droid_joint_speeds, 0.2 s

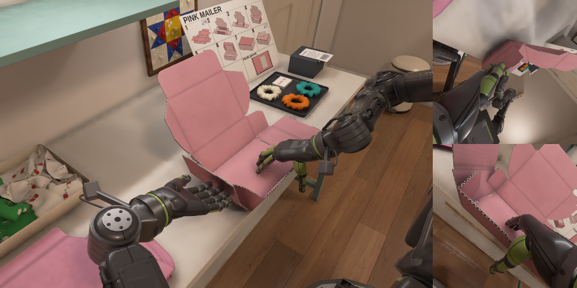R joints 53 26 -87 126 12 -92 81, 377 -10 10, 10 2 -99, 97 20 11, 96, tips 15 -12 123, 21 106 124, 4 107 125, -13 106 121, -28 105 102. L joints 23 62 -22 97 138 -73 101, 426 211 206, 4 -92 39, -2 39 92, 29, tips 55 -104 75, 27 -143 97, 5 -153 102, -18 -144 98, -40 -122 85. Torso joints 341. Base. Camera 135 528 596, 50 -58 -64, -76 -65 0

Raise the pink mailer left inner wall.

[0.00, 0.00, 0.00, 0.00, 0.00, 0.00, 0.00, 0.00, 0.000, 0.000, 0.000, 0.000, 0.000, 0.000, 0.004, -0.005, 0.001, 0.000, 0.000, 0.000, 0.000, 0.000, 0.000, 0.17, -0.03, -0.11, 0.22, -0.18, 0.18, 0.29, 0.70, 0.000, 0.000, 0.000, 0.000, 0.000, 0.000, -0.001, 0.000, -0.006, 0.000, 0.000, 0.000, 0.000, 0.000, 0.000, 0.000, 0.000, 0.000, 0.00]
